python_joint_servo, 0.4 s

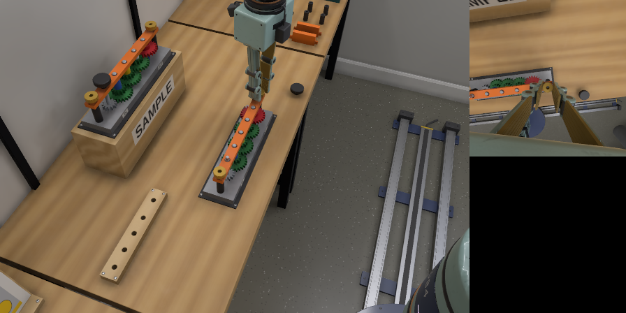R joints 32 39 115 0 26 -16, 616 -360 110, 0 0 -100, -26 -96 0, 27. Torso joints 155. Camera 379 448 878, 22 -58 -78, -94 -35 0
arm.servo_j([0.551, 0.676, 2.014, 0.002, 0.449, -0.286])
arm.gripper.move(0.027)
torso.move(0.155)

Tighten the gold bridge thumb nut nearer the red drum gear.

arm.servo_j([0.550, 0.675, 2.015, 0.000, 0.450, 0.296])
arm.gripper.move(0.000)
